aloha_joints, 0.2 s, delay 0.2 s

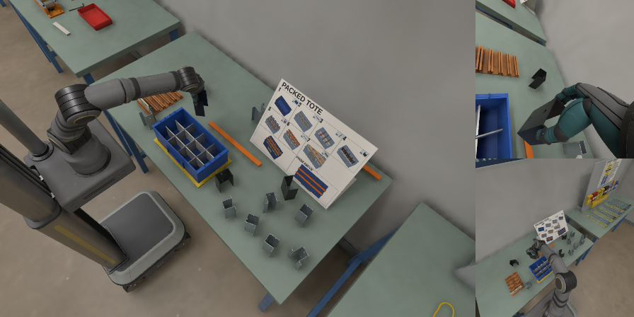R joints 77 32 65 97 3 47 -61, 501 -108 205, 0 0 -100, 78 62 0, 53, tips 13 7 105, 17 72 105, 3 72 105. Torso joints 584. Base. Camera 78 -789 1031, 36 38 -85, 74 -68 0
[1.340, 0.567, 1.131, 1.694, 0.052, 0.822, -1.073, 0.65, 0.013, 0.007, 0.105, 0.017, 0.072, 0.105, 0.003, 0.072, 0.105, 0.584, 0.000, 0.000, 0.000]

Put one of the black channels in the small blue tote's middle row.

[1.457, 0.645, 1.236, 1.687, 0.007, 1.009, -1.294, 0.47, 0.014, 0.028, 0.102, 0.017, 0.058, 0.104, 0.003, 0.065, 0.104, 0.585, 0.000, 0.000, 0.000]
